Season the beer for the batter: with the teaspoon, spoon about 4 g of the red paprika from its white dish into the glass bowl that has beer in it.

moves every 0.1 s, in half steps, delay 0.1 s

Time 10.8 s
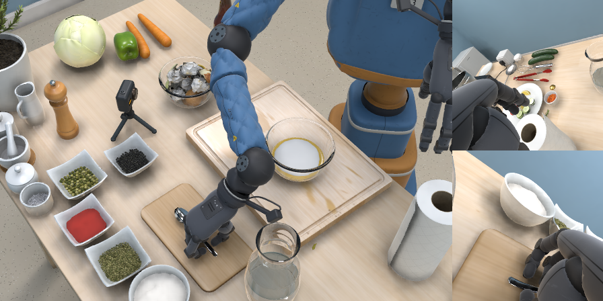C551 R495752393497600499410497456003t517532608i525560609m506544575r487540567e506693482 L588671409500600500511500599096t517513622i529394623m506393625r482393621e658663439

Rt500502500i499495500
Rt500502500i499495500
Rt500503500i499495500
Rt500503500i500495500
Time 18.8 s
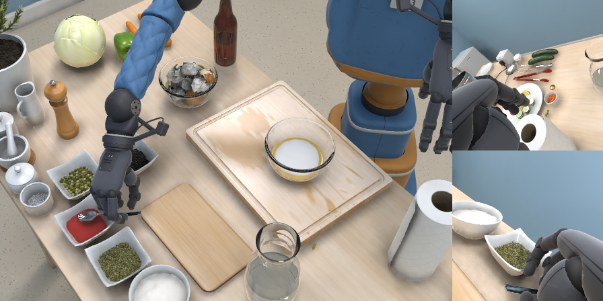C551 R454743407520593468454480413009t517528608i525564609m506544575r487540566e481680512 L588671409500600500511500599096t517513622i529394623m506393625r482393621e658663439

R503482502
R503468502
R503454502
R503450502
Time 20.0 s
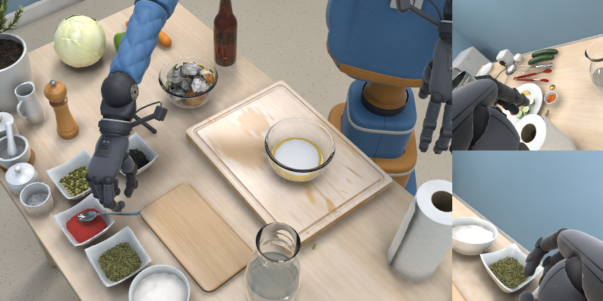C551 R454732407520593468454480413009t517529608i525564609m506544575r487540567e478674515 L588671409500600500511500599096t517513622i529394623m506393625r482393621e659663439

hold
hold
hold
hold
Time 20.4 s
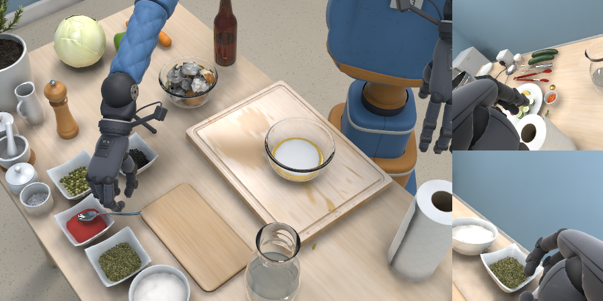C551 R454732407520593468454480413009t517529608i525564609m506544575r487540567e478674515 L588671409500600500511500599096t517513622i529394623m506393625r482393621e659663439

hold
Ri500501501
Rt500495506i501509509m500501509r500499504
Rt499480515i502524516m500512532r500500521
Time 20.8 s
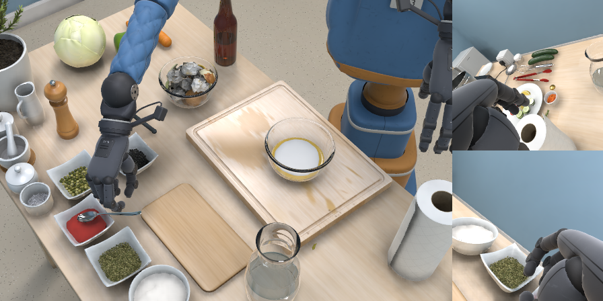C551 R454732407520593468454480413011t517527609i526567613m506544577r487540568e478674515 L588671409500600500511500599096t517513622i529394623m506393625r482393621e659663439

Rt500470515i503532513m500541546r499523547
Rt500470507i502527504m500554536r496558548
Rt501479500i502517498m500547516r495559529
Rt500488498m500526502r497538506
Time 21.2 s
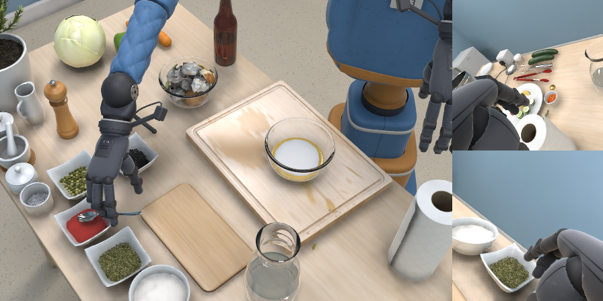C551 R454732407520593468454480413089t517493623i529602625m506595625r484588623e478674515 L588671409500600500511500599096t517513622i529394623m506393625r482393621e659663439

Rm500512499r498518498
Rr499509498
hold
hold
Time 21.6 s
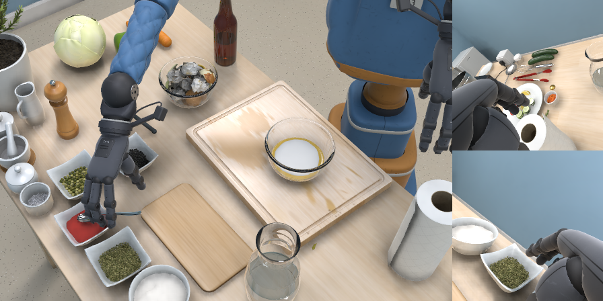C551 R454732407520593468454480413096t517488622i529606623m506607624r482606621e478674515 L588671409500600500511500599096t517513622i529394623m506393625r482393621e659663439

Rr500501500
hold
hold
R503494502499498504500t500503501i500497501m500496500r500496500
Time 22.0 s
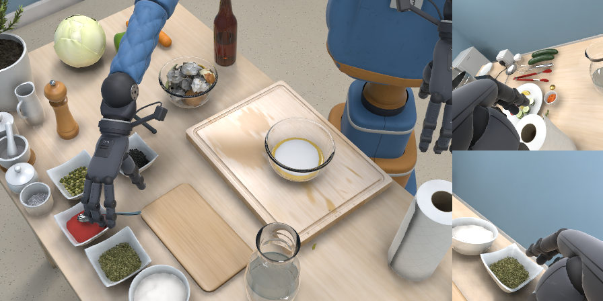C551 R454732407520593468454480413096t517487622i529606623m506607624r482607621e478674515 L588671409500600500511500599096t517513622i529394623m506393625r482393621e659663439

R506492502499494512500t500508501i499492501m500490500r501491500
R509492501501488523500t500511501i499488501m500487500r501488500
R509490501501484530500t500512500i499488500m500487500r501488500
R508488498500482532500t500513500i499489500m500487500r501488500
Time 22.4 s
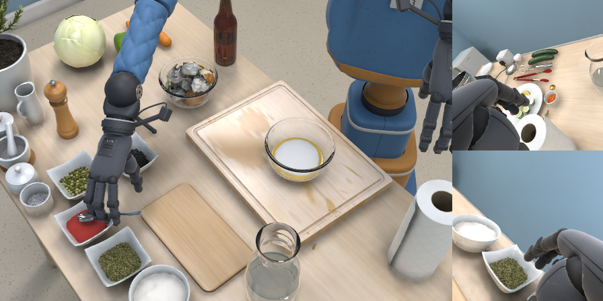C551 R454731406511595469463475411081t517497623i528595625m506595624r483596621e478673515 L588671409500600500511500599096t517513622i529394623m506393625r482393621e659663439

R510490500500482532500t500513500i499488500m500488500r501488500
R510490500500480532500t500514500i499488500m500488500r501488500
R510490500497480532500t500513500i499488500m500488500r501488500
R509490501497482532500t500511500i499488500m500488500r501488500
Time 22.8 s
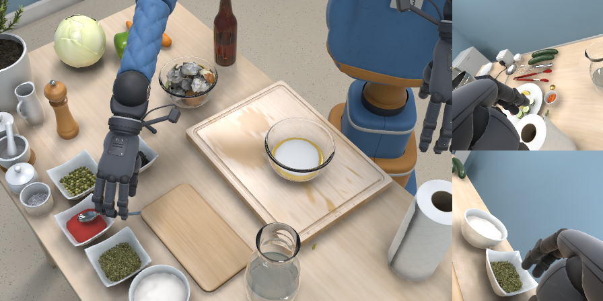C551 R455729406490594469486468407046t517516623i526578625m506578624r485579621e477671517 L588671409500600500511500599096t517513622i529394623m506393625r482393621e659663439

R511490502497482532500t500509500i499488500m500488500r501488500
R512488501496482531500t500509500i499494500m500495500r500495500
R513488499496482531500t500502500i500495500m500495500r500495500
R512490501497482532500t500503500
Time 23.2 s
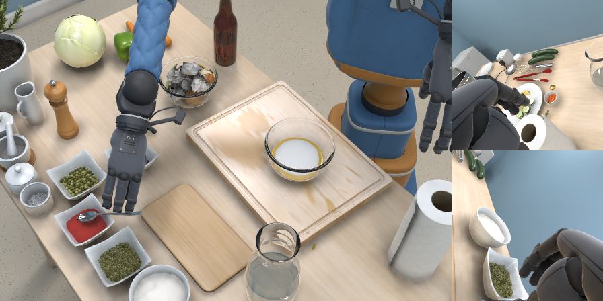C551 R456728405472589464507464407025t517526624i525567625m506567624r486568621e477671518 L588671409500600500511500599096t517513622i529394623m506393625r482393621e658663439

R509490501497482532500t500501500m500499500
R509490501496482531500t500506499i500496499m500499500
R511490502496482531500t499500500i500499500
R512492501496482531500t500501500i500501500
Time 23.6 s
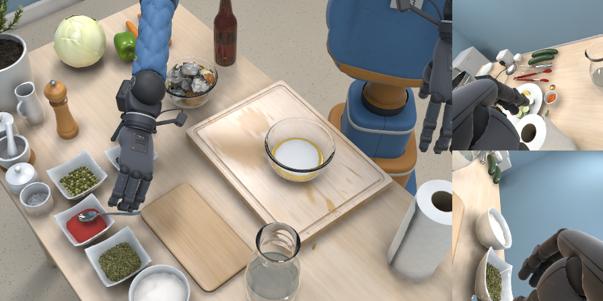C551 R456726404457579457528466410019t517529623i525563624m506565624r486566621e477672520 L588671409500600500511500599096t517513622i529394623m506393625r482393621e658663439

R511492502496482531500
R511492502496482531500
R509490501496482531500
R509492501497482532500
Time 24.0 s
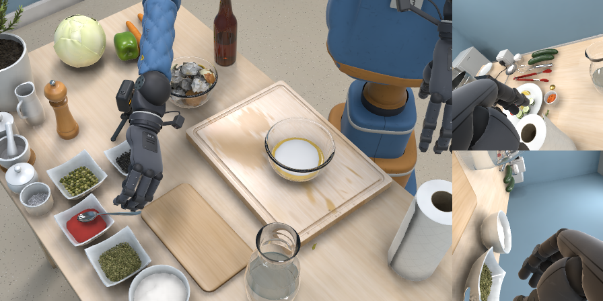C551 R458724404447567448547472416020t517528623i525565625m506565624r486566621e477674522 L588671409500600500511500599096t517513622i529394623m506393625r482393621e658663439

R508492503497480532500
R508492503496480531500
R505494503495482533500
R507496505497482532500
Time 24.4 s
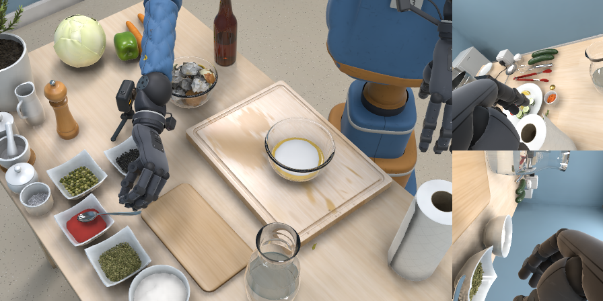C551 R458723403440551438564484425020t517528623i525565625m506565624r486566621e478676523 L588671409500600500511500599096t517513622i529394623m506393625r482393621e658663439

R507496505497482532500
R505494503497482532500
R504498505497482532500
R503498507499482530500
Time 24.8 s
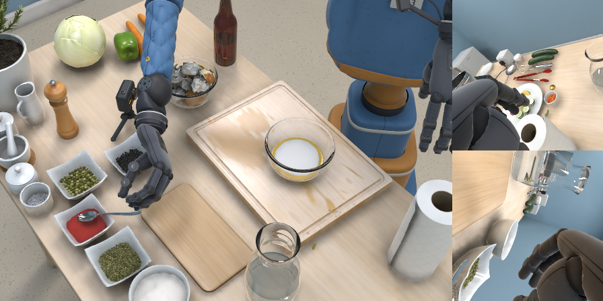C551 R459722403439535429576500435020t517528623i525565625m506565624r486566621e478677525 L588671409500600500511500599096t517513622i529394623m506393625r482393621e658663439

R505498506500480532500
R503498507500480532500
R503500507501482530500
R502502508501482530500
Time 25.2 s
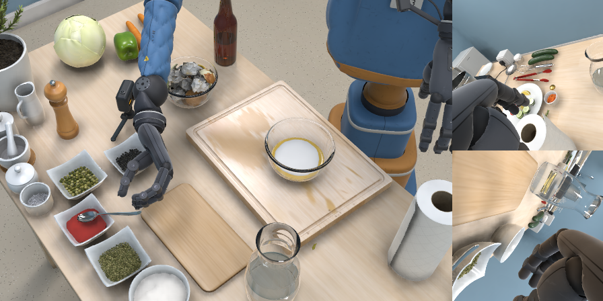C551 R459722404444521420583519447020t517528623i525565625m506565624r486566621e478676525 L588671409500600500511500599096t517513622i529394623m506393625r482393621e658663439

R500500507501480530500
R499502509504480529500
R499502509506480531500
R500504510506478531500
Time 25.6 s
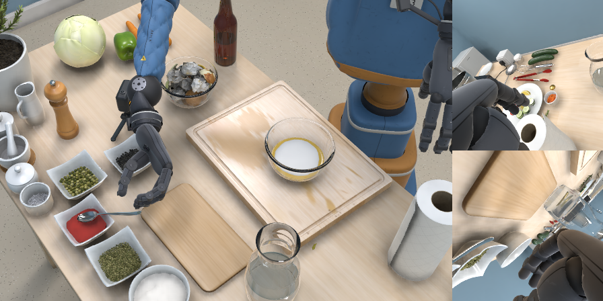C551 R459723405453511413583540461020t517528623i525565625m506565624r486566621e477674524 L588671409500600500511500599096t517513622i529394623m506393625r482393621e658663439

R500506510507478529500
R498506511508480527500
R497506512508480527500
R498506513510478528500
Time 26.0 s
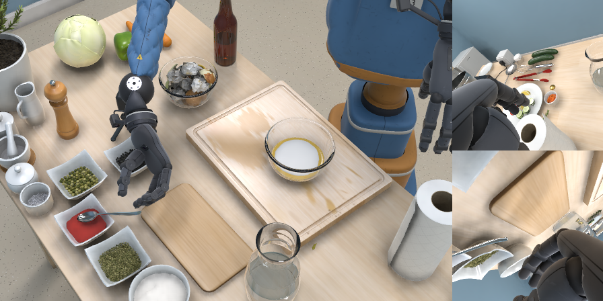C551 R458725406466508406577559476020t517528623i525565625m506565624r486566621e476671523 L588671409500600500511500599096t517513622i529394623m506393625r482393621e658663439

R498508513512478528500
R497508512512478528500
R497508512514478526500
R497510512514478526500
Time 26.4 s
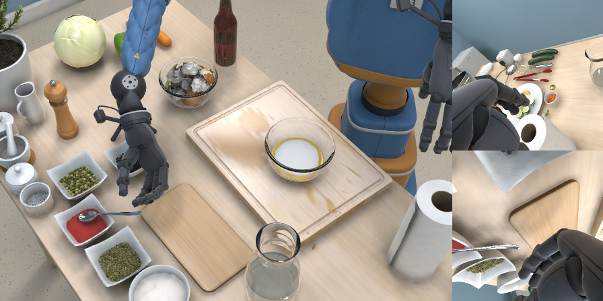C551 R458728409480511403566575495020t517528623i525565625m506565624r486566621e476668521 L588671409500600500511500599096t517513622i529394623m506393625r482393621e659663439

R495510514515478525500
R497512515517478524500
R495510514517480524500
R497510512517480524500
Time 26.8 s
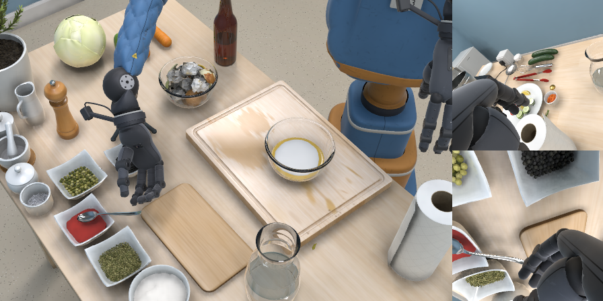C551 R457731411494520402549586515020t517528623i525565625m506565624r486566621e476667519 L588671409500600500511500599096t517513622i529394623m506393625r482393621e659663439

R497512512519478522500
R497512512521478522500
R497512515521480522500
R498510513521480522500
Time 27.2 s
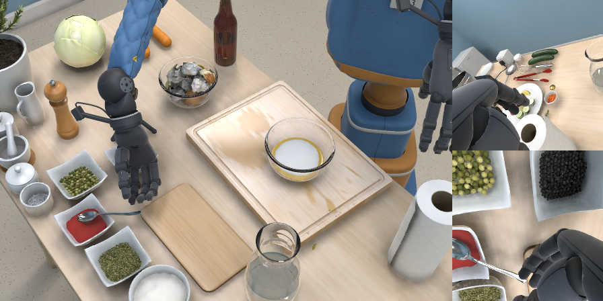C551 R456735414505535406531589535020t517528623i525565625m506565624r486566621e476666515 L588671409500600500511500599096t517513622i529394623m506393625r482393621e659663439

R497510512521482519500
R498508511519486515500
R500504507512490511500
R502500504505496506500
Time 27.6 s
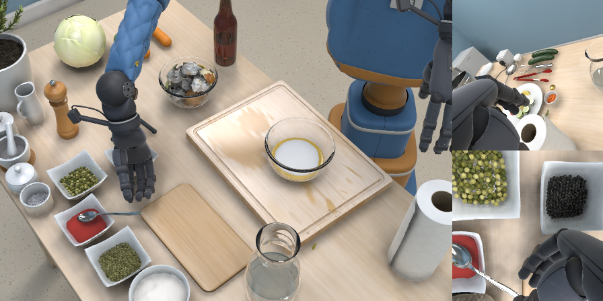C551 R455738416510548413515586549020t517528623i525565625m506565624r486566621e477667512 L588671409500600500511500599096t517513622i529394623m506393625r482393621e659663439

hold
hold
hold
hold
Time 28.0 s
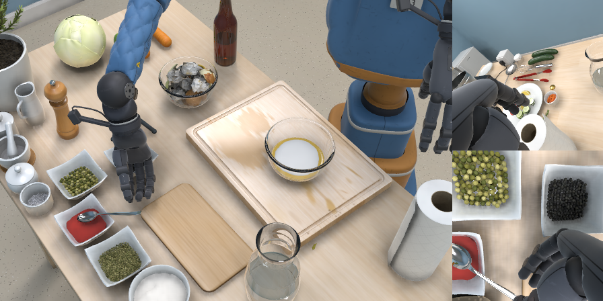C551 R455739416510549413514586550020t517528623i525565625m506565624r486566621e477667512 L588671409500600500511500599096t517513622i529394623m506393625r482393621e659663439

hold
hold
hold
hold
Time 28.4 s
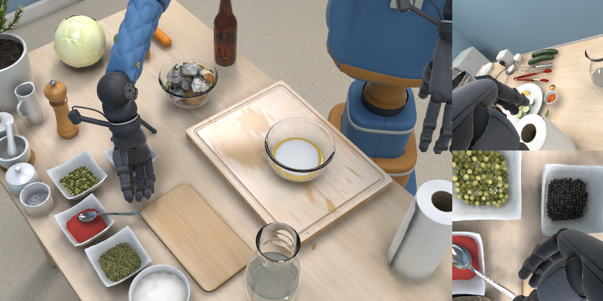C551 R455739416510549413515586549020t517528623i525565625m506565624r486566621e477667512 L588671409500600500511500599096t517513622i529394623m506393625r482393621e659663439

hold
hold
hold
R503502495499498502500
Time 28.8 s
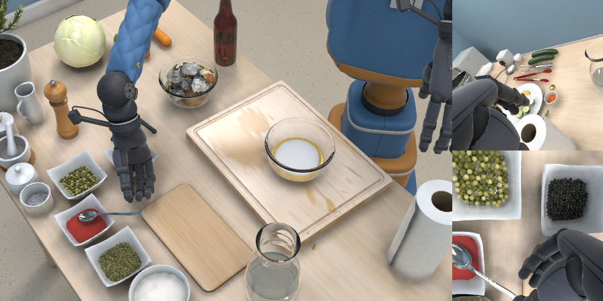C551 R455739416510549413515586549020t517528623i525565625m506565624r486566621e477667512 L588671409500600500511500599096t517513622i529394623m506393625r482393621e659663439

R506506485501496503500
R507510476501498503500
R508512471499498504500
R506510477
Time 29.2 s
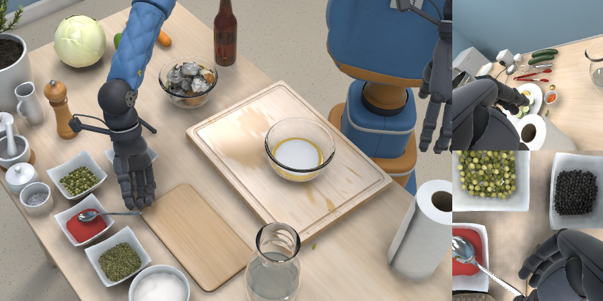C551 R456742411511549413512586550020t517528623i525565625m506565624r486566621e479670506 L588671409500600500511500599096t517513622i529394623m506393625r482393621e659663439

R505506486
R503500495
hold
hold
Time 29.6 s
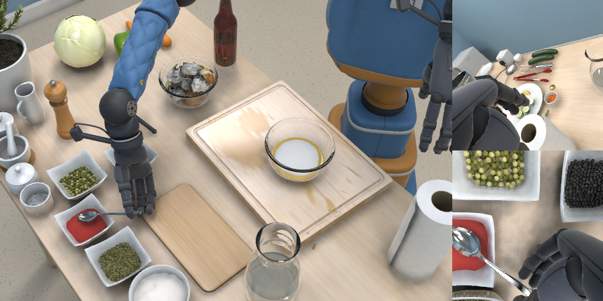C551 R456743409511549413511586550020t517528623i525565625m506565624r486566621e480671504 L588671409500600500511500599096t517513622i529394623m506393625r482393621e658663439

hold
hold
hold
hold
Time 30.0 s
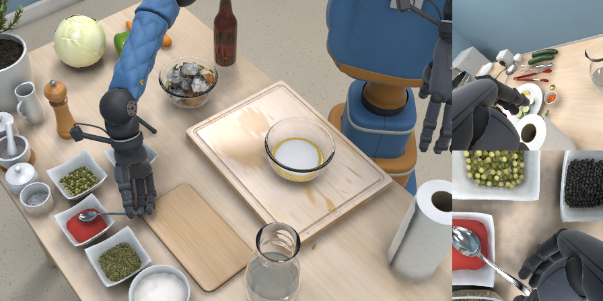C551 R456743409511549413511586550020t517528623i525565625m506565624r486566621e480671504 L588671409500600500511500599096t517513622i529394623m506393625r482393621e658663439

hold
Rt500502500i500497500m500497500r500497500
Rt500504500i500495500m500495500r500495500
Rt500504500i500495500m500495500r500495500
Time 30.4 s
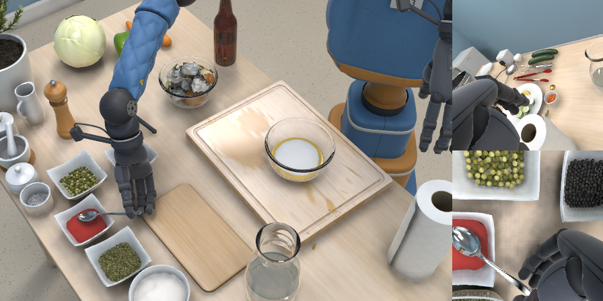C551 R456743409511549413511586550016t517530623i525563625m506562625r486563621e480671504 L588671409500600500511500599096t517513622i529394623m506393625r482393621e658663439

Rt500504500i499495500m500495500r500495500
Rt500504500i499495500m500495500r500495500
Rt500504500i499494500m500495500r500495500
Rt500504500i499494500m500495500r500494500
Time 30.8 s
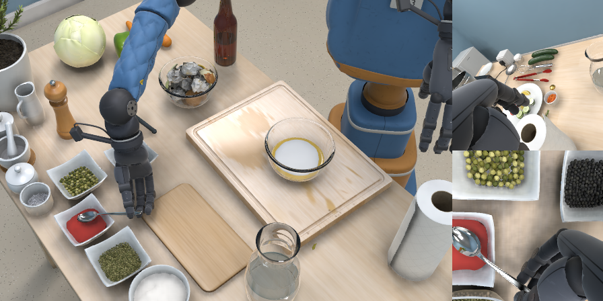C551 R456743409511549413511586550005t517535623i524556625m506556625r487557621e480671504 L588671409500600500511500599096t517513622i529394623m506393625r482393621e658663439

Rt500504500i500495500m500495500r500495500
Rt500504500
Rt500502499i500497499m500500499r500495500
Rt500506498i500496498m500499499r500495500
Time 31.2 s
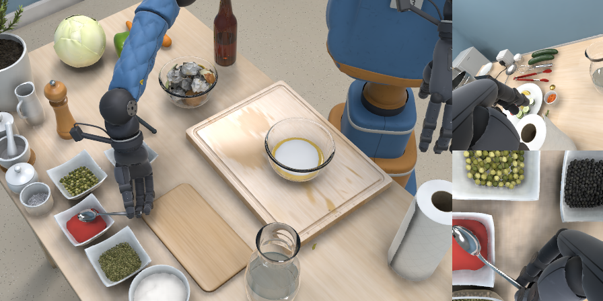C551 R456743409511549413511586550000t517537624i524553625m506553625r487551621e480671504 L588671409500600500511500599096t517513622i529394623m506393625r482393621e658663439

Rt501507497i500495498
Rm500498499
Rt501507498i500495498m500497499
hold
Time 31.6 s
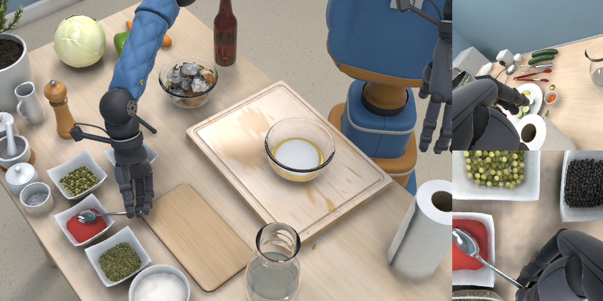C551 R456743409511549413511586550000t517538623i524552625m506553624r487548621e480671504 L588671409500600500511500599096t517513622i529394623m506393625r482393621e658663439

hold
hold
hold
hold
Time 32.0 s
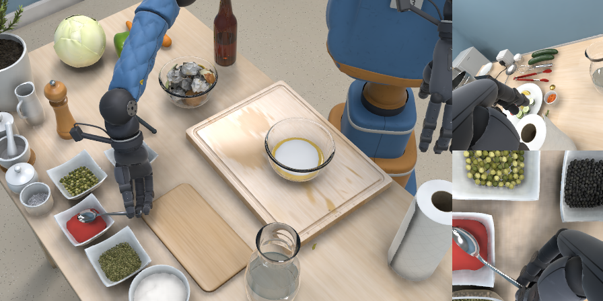C551 R456743409511549413511586550000t517538623i524552625m506552625r487548621e480671504 L588671409500600500511500599096t517513622i529394623m506393625r482393621e658663439

hold
hold
hold
hold
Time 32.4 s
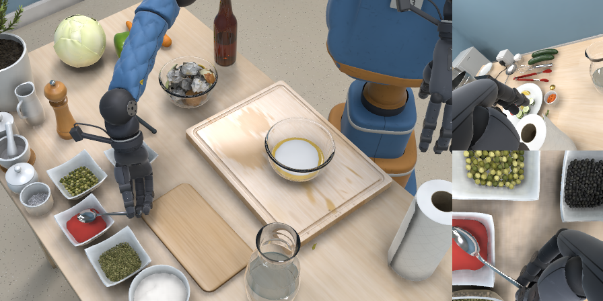C551 R456743409511549413511586550000t517538623i524552625m506552625r487548621e480671504 L588671409500600500511500599096t517513622i529394623m506393625r482393621e658663439

hold
hold
hold
hold
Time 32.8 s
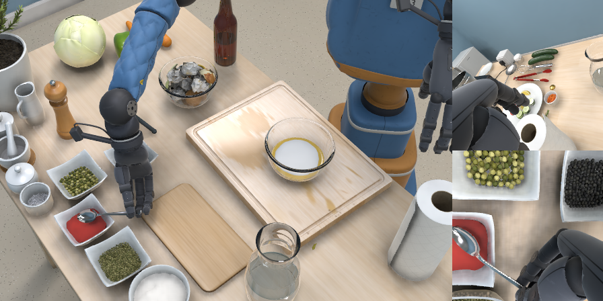C551 R456743409511549413511586550000t517538623i524552625m506552625r487548621e480671504 L588671409500600500511500599096t517513622i529394623m506393625r482393621e658663439

hold
hold
hold
hold
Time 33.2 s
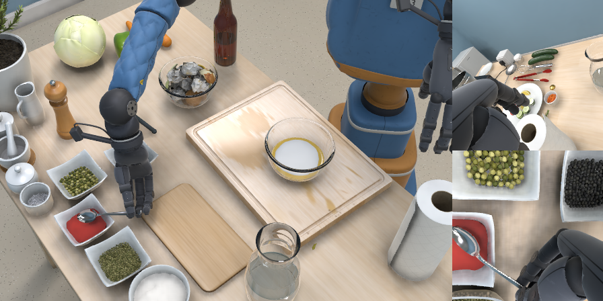C551 R456743409511549413511586550000t517538623i524552625m506552625r487548621e480671504 L588671409500600500511500599096t517513622i529394623m506393625r482393621e658663439

hold
hold
hold
hold
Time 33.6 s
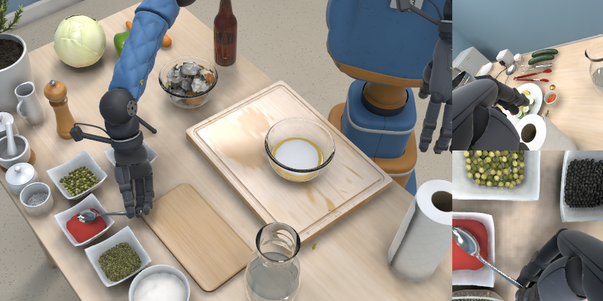C551 R456743409511549413511586550000t517538623i524552625m506552625r487548621e480671504 L588671409500600500511500599096t517513622i529394623m506393625r482393621e658663439

hold
hold
hold
hold
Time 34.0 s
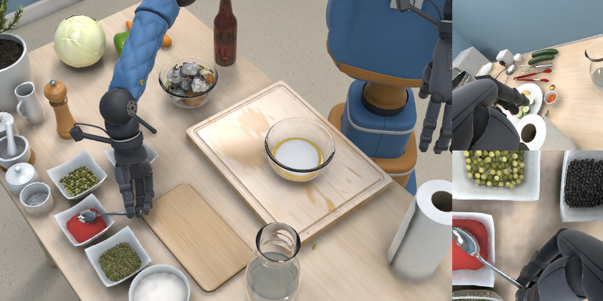C551 R456743409511549413511586550000t517538623i524552625m506552625r487548621e480671504 L588671409500600500511500599096t517513622i529394623m506393625r482393621e658663439

hold
hold
hold
hold
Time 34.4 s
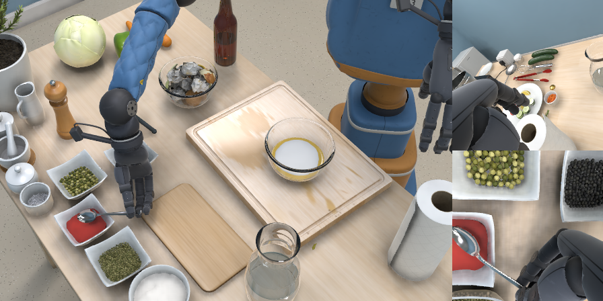C551 R456743409511549413511586550000t517538623i524552625m506552625r487548621e480671504 L588671409500600500511500599096t517513622i529394623m506393625r482393621e658663439

hold
hold
hold
hold
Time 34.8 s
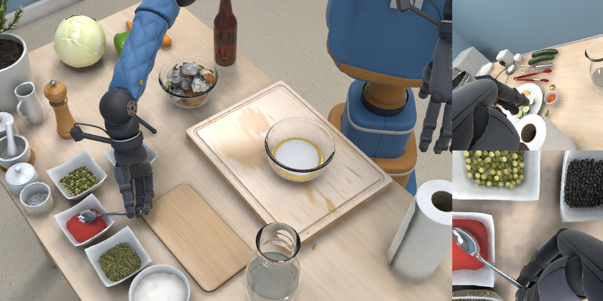C551 R456743409511549413511586550000t517538623i524552625m506552625r487548621e480671504 L588671409500600500511500599096t517513622i529394623m506393625r482393621e658663439

hold
hold
hold
hold
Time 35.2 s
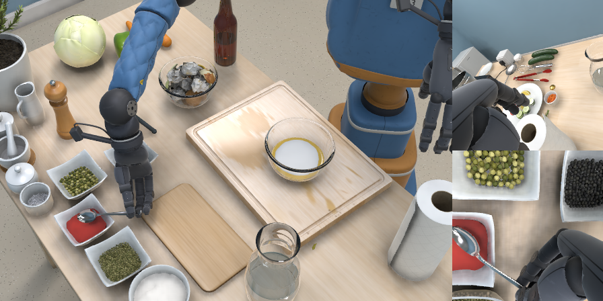C551 R456743409511549413511586550000t517538623i524552625m506552625r487548621e480671504 L588671409500600500511500599096t517513622i529394623m506393625r482393621e658663439

hold
hold
hold
hold
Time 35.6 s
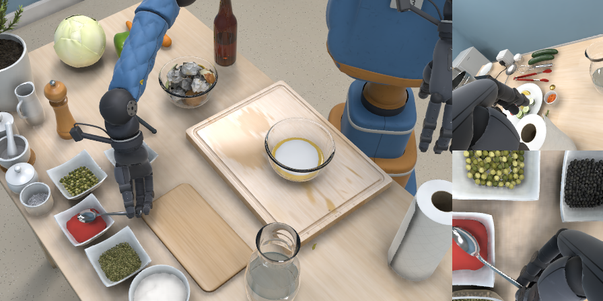C551 R456743409511549413511586550000t517538623i524552625m506552625r487548621e480671504 L588671409500600500511500599096t517513622i529394623m506393625r482393621e658663439

hold
hold
hold
hold
